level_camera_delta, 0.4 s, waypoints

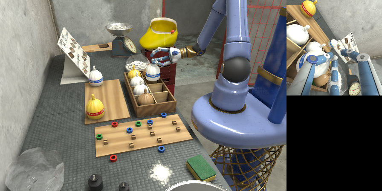R 55 436 1064, -97 23 -1, -13 -51 85, 21, tips 0 -12 147, 24 14 147, -13 9 150. Base. Camera 632, -1 53 85, 100 1 0

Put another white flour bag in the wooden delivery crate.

R502521503500500500485t500505498i500499500m506495497 B500500500
